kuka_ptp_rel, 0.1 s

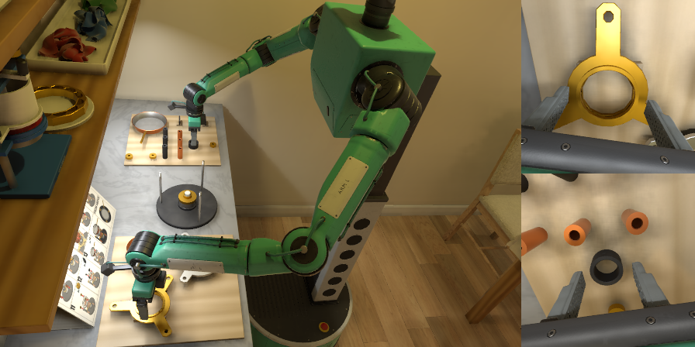R joints 27 49 -54 93 52 -76 36, 506 -346 52, 0 0 -100, 0 -100 0, 58. L joints 41 39 -52 65 56 -77 7, 640 396 61, 0 0 -100, -18 -98 0, 92. Torso joints 901. Base. Camera 562 965 1015, -21 -73 -65, -98 15 14

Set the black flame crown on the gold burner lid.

R: PTP_REL {A1 0.13, A2 -0.24, A3 -0.69, A4 -0.76, A5 -0.08, A6 0.79, A7 -0.04}
